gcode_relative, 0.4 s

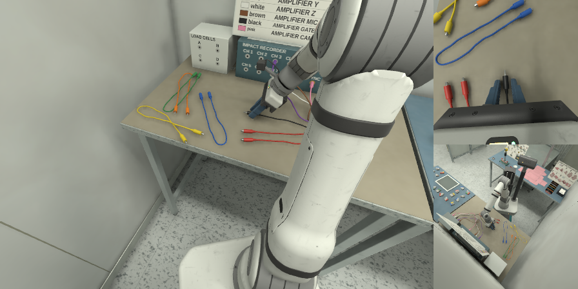R 515 -83 15, 22 45 -86, 90 -43 0, 22. Base. Head -10 49. Camera 0 137 475, 64 -11 -76, -17 -98 0

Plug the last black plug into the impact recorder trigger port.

G91 G1 X0.0 Y0.0 Z0.0 A0.0 B0.0 C0.0 S0.0
